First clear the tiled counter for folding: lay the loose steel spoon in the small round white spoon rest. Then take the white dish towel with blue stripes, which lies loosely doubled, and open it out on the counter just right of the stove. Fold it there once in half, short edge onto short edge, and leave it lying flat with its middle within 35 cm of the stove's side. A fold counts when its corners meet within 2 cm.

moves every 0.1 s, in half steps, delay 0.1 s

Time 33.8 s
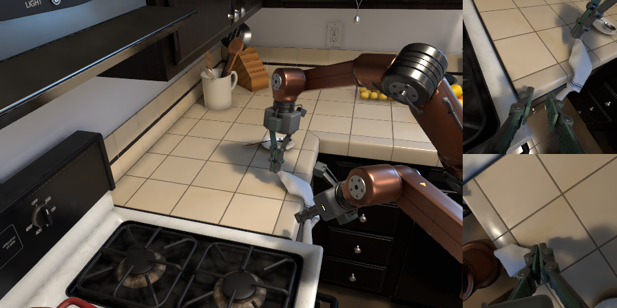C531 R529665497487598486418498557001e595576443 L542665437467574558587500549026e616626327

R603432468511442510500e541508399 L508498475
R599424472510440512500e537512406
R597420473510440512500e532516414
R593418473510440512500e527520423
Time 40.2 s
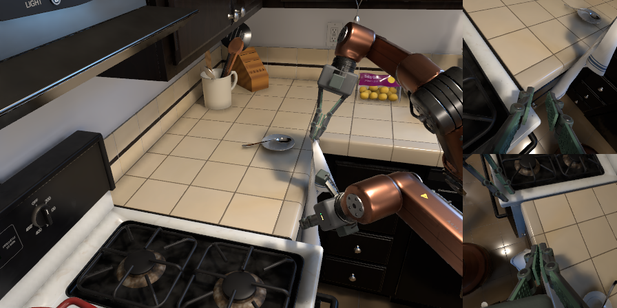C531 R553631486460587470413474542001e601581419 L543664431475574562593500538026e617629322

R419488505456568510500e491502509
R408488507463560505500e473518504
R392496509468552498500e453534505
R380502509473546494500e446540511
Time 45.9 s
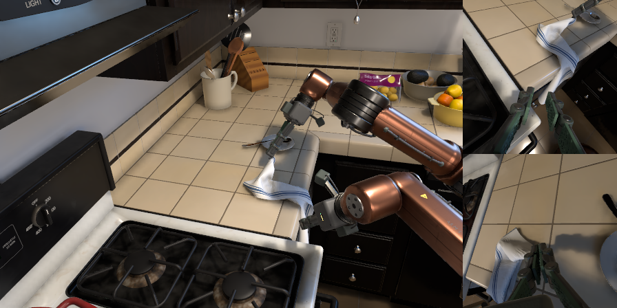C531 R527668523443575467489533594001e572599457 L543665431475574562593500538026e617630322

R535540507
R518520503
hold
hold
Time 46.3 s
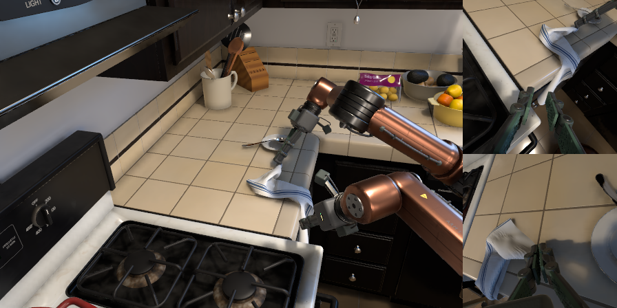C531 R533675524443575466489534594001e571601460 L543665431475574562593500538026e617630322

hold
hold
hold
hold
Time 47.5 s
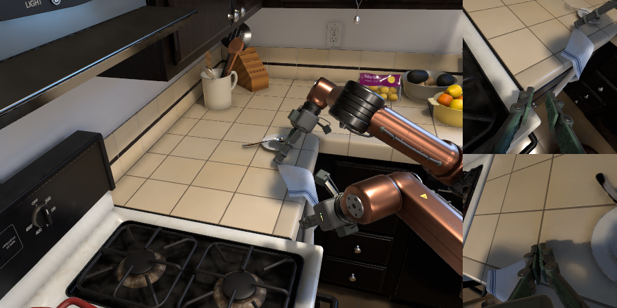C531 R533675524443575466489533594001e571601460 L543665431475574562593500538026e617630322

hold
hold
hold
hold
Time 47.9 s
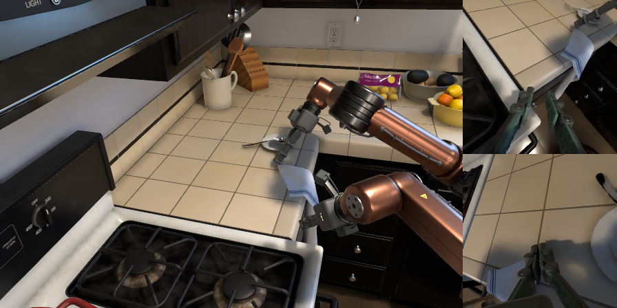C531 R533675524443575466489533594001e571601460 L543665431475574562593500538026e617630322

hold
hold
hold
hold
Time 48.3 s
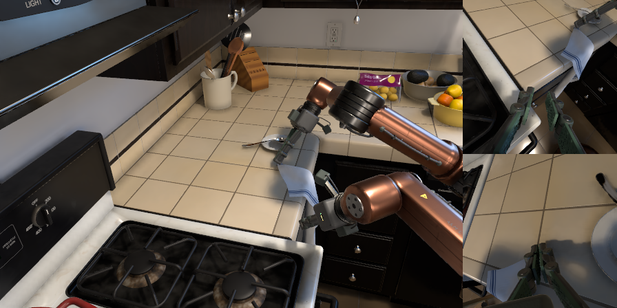C531 R533675524443575466489533594001e571601460 L543665431475574562593500538026e617630322

hold
hold
hold
hold
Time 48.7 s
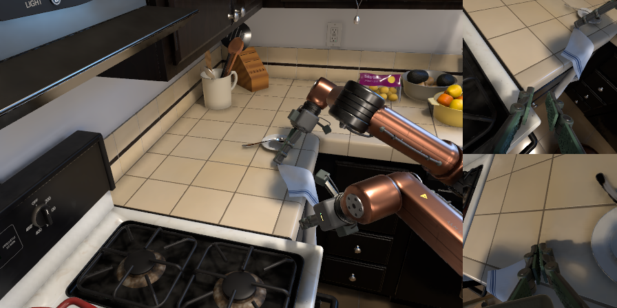C531 R533675524443575466489533594001e571601460 L543665431475574562593500538026e617630322

hold
hold
hold
hold
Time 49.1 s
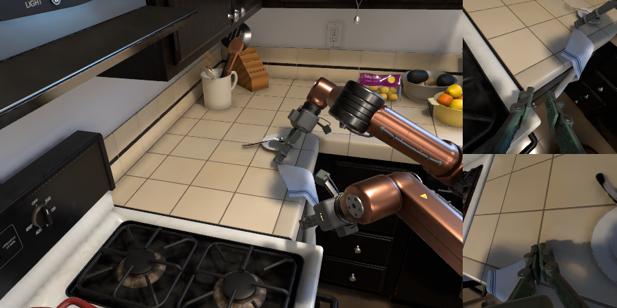C531 R533675524443575466489533594001e571601460 L543665431475574562593500538026e617630322

hold
hold
hold
hold
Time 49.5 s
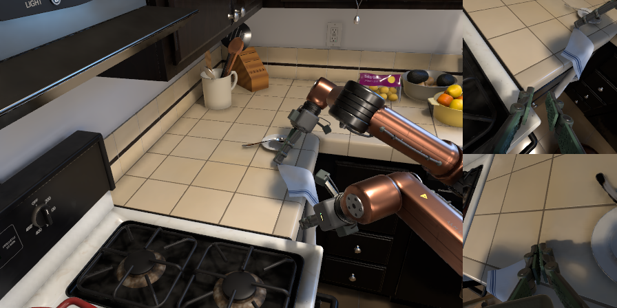C531 R533675524443575466489533594001e571601460 L543665431475574562593500538026e617630322

hold
Re507490507
Re522468513
Re541444524
Re556430532
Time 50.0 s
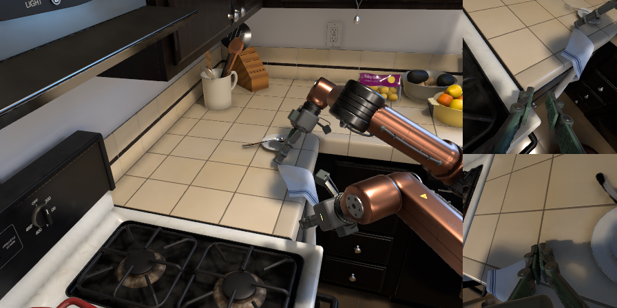C531 R533675524443575466489534594001e572599460 L543665431475574562593500538026e617630322

R502500500e565426538
Re582412548
Re591410555
Re574436549
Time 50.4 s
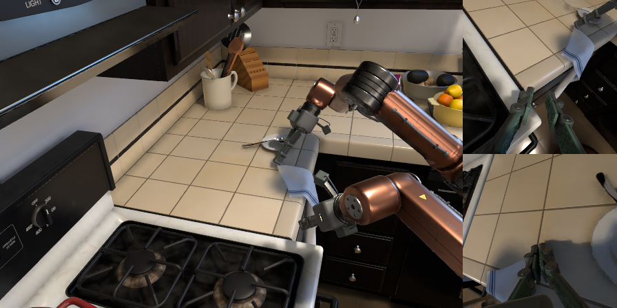C531 R532676524443575466489534593001e581589466 L543665431475574562593500538026e617630322

R500498500500500498500e570446546
Re570454550
R502498500e571458553
Re571464553
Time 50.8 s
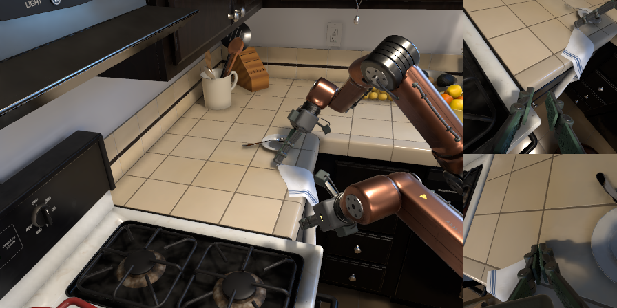C531 R533675524443575466489534593001e594578474 L543665431475574562593500538026e617630322

Re555474540
hold
hold
hold
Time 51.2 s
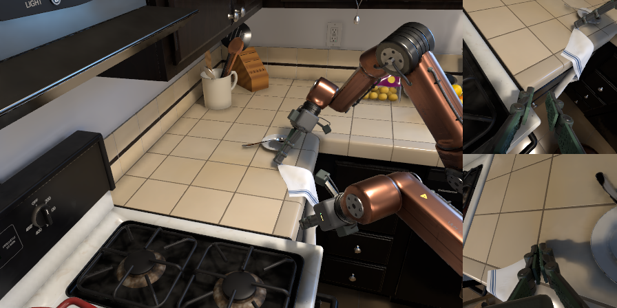C531 R533675524443575466489534593001e603574481 L543665431475574562593500538026e617630322

L501500504500498500500
L502502529498484500500
L505506561498466498500
L509510592498450498500
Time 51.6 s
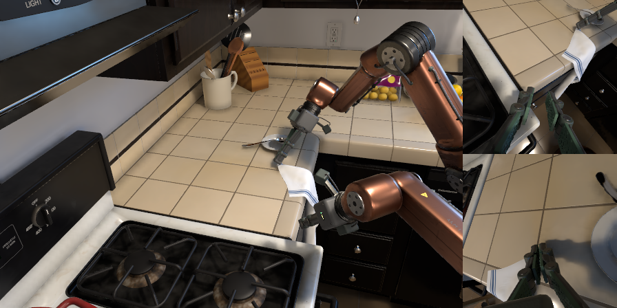C531 R533675524443575466489534593001e603573481 L543665433472574561591500542026e617629322

L511512609498440498500
L512512617498436500500
L511514619498432500500
L510514618498432500500e516452670
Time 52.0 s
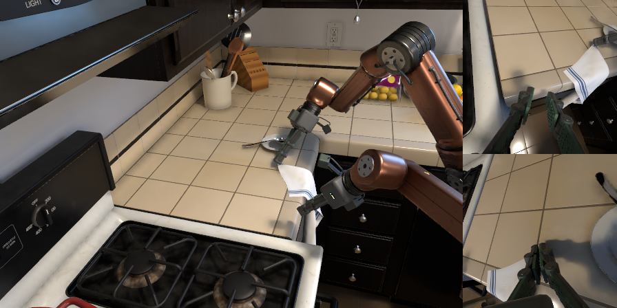C531 R533675524443575466489534593001e603573481 L545667451455576547572499570026e616619338

L506514614498432500500
L499516607500440500500
L490522600500448502500
L478530588500458502500
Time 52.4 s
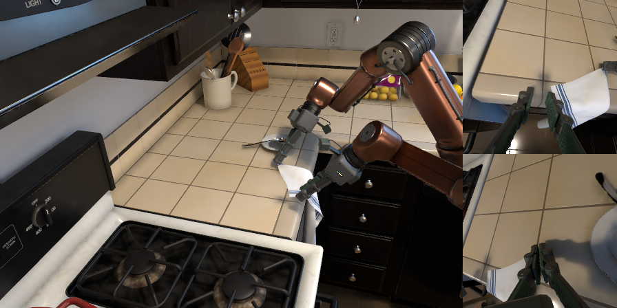C531 R533675524443575466489534593001e603573481 L545670470442577527541500591026e620614367

L471534579500468502500
L476538557500478500500
R500498498 L483538534502486500500
L492528513
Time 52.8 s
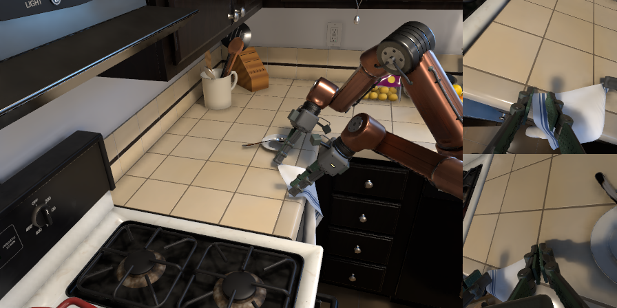C531 R533675524443575466489534593001e603573481 L541676483438577515524500597026e625622393

L495514503502498502491
L499510504
L501510508500500500490
L503508510500500498490
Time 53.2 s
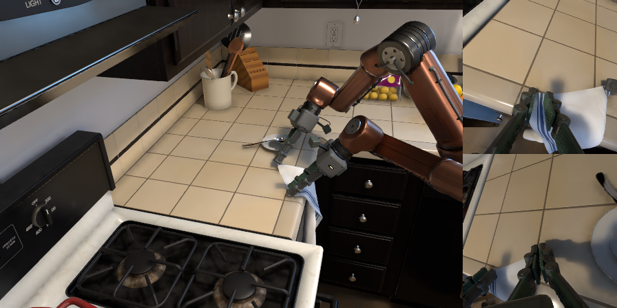C531 R533675524443575466489534593001e603573481 L540677484437576515522500598016e626625396

L504508513498500498493
L502508512498502498494
L502506512
hold
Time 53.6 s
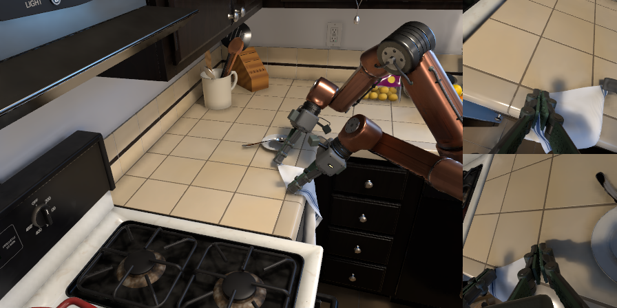C531 R533675524443575466489534593001e603573481 L540678486437576514522500598002e627627399

hold
hold
L502502502
L503486505
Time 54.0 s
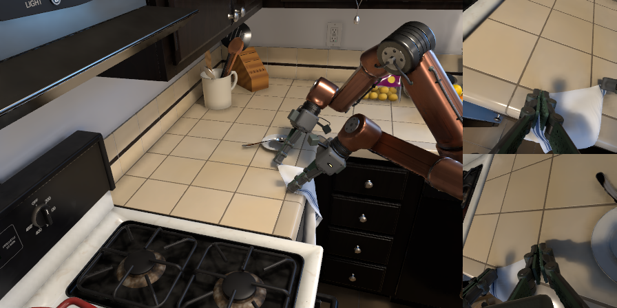C531 R533675524443575466489534593001e603573481 L540678487437576514522500597002e628627400

L505470509
L505468507
hold
hold
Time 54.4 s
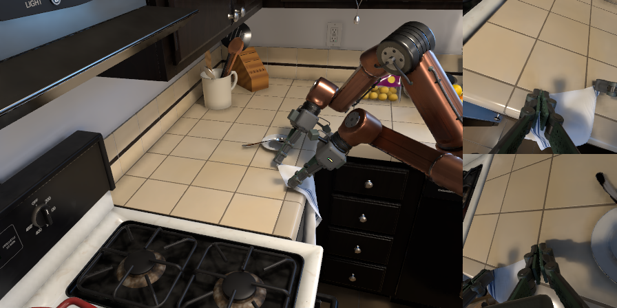C531 R533675524443575466489534593001e603573481 L541674488437577514523500597002e629627402

L500498500
Le506492503
R502498500
hold
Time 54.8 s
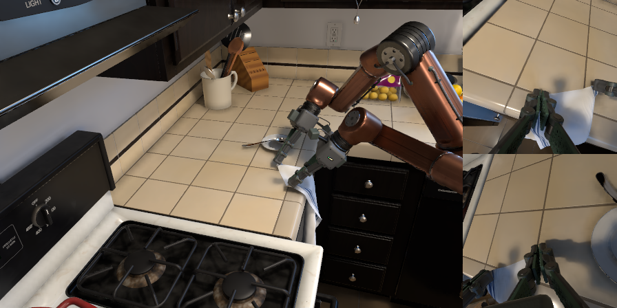C531 R533675524443575466489534593001e603573481 L541673488438577514523500597002e630626403

hold
hold
hold
R518488476500502498500e488496456 L502490474502514502500
R533478452499506494500e473494407 L501484448502528502500
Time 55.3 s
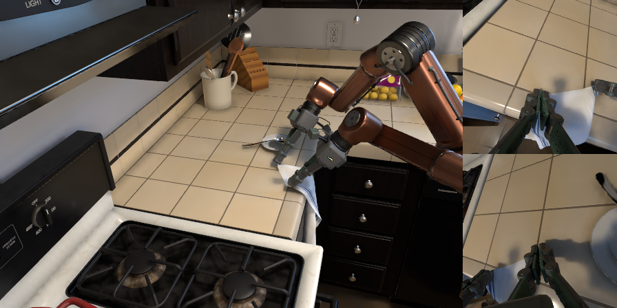C531 R533675524443575466489534593001e603573481 L541673488438577514523500597002e630625403

R547468428499508490500e462498365 L501476419502540502500
R550464418500508488500e460508351 L507476408502546500500
R554466421500508488500e461522349 L513476411502548500500
R553470423498508488500e460536351 L516476415502548500500
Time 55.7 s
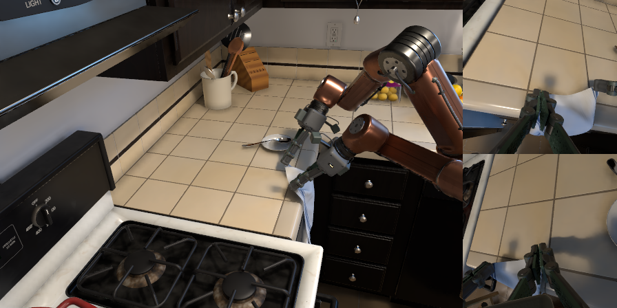C531 R539671515446578468494534594001e599573463 L541670478440575526540500591002e622617381

R556468417498508486500e474536357 L520472414502546502500
R563466412498510484500 L526468413502544502500
R571466409497512481500 L536466414502540502500
R579466410497516481500 L544466415502536500500
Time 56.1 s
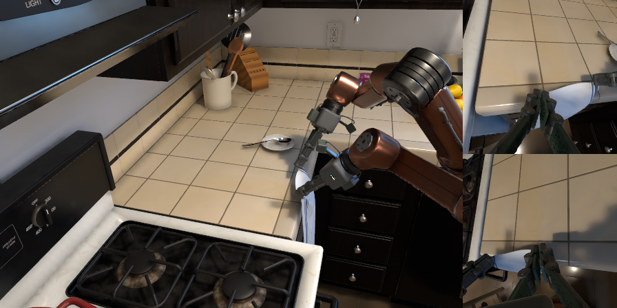C531 R548666501450582471502534594001e594578438 L544666464448574542563500577002e617615355

R577468416497516481500 L548470420502532500500
R569470427496514483500e556508407 L544474431502528500500
R547480452498508488500e540504443 L532482456
L517490480500510500500
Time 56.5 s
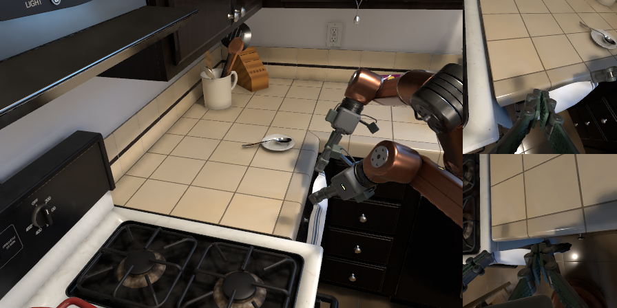C531 R561660487456586475514535593001e602580418 L551661450457573553577500564002e618616334

hold
R502500500498500498500
hold
hold
